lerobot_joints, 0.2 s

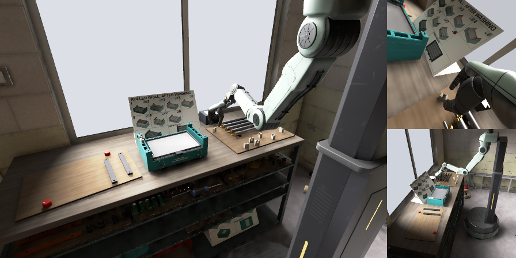R joints 11 27 75 27 -77 -48, 719 -18 72, 0 0 -100, 80 59 0, 18, tips 19 30 149, 20 82 150, 8 52 90, -13 48 79. Torso joints 656. Base. Camera -350 574 633, 83 -34 -44, -38 -92 -1
{"j1.pos": 10.9, "j2.pos": 27.3, "j3.pos": 74.9, "j4.pos": 27.0, "j5.pos": -76.6, "j6.pos": -47.6, "grip.pos": 15, "thumb_x.pos": 18.9, "thumb_y.pos": 30.5, "thumb_z.pos": 148.8, "index_x.pos": 20.4, "index_y.pos": 82.4, "index_z.pos": 149.7, "middle_x.pos": 7.8, "middle_y.pos": 52.5, "middle_z.pos": 89.6, "ring_x.pos": -13.4, "ring_y.pos": 48.2, "ring_z.pos": 79.3, "t1.pos": 656.5, "forward.pos": 0.0, "left.pos": 0.0, "turn_left.pos": 0.0}

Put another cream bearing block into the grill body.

{"j1.pos": 10.6, "j2.pos": 26.9, "j3.pos": 74.0, "j4.pos": 26.8, "j5.pos": -75.1, "j6.pos": -47.5, "grip.pos": 16, "thumb_x.pos": 19.0, "thumb_y.pos": 30.6, "thumb_z.pos": 148.8, "index_x.pos": 20.2, "index_y.pos": 82.7, "index_z.pos": 149.7, "middle_x.pos": 7.4, "middle_y.pos": 52.7, "middle_z.pos": 89.1, "ring_x.pos": -13.4, "ring_y.pos": 48.0, "ring_z.pos": 78.8, "t1.pos": 656.5, "forward.pos": 0.0, "left.pos": 0.0, "turn_left.pos": 0.0}
